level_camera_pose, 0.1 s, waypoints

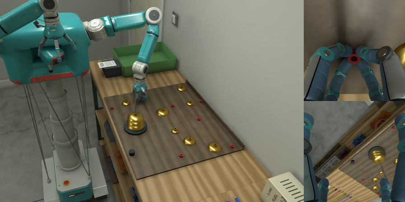R -381 545 1066, 0 100 0, 94 0 34, 126, tips 0 -73 123, 72 0 123, 0 72 123, -72 0 123. L -39 975 1326, 0 100 0, -41 0 -91, 13, tips 0 13 123, 13 0 123, 0 -14 123, -13 0 123. Base. Camera 998, 2 60 80, 100 -3 0
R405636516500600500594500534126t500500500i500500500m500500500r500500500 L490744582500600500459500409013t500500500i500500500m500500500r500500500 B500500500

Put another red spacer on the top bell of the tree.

L490734579500600500459500409000t500492496i487500493m500513493r513500493
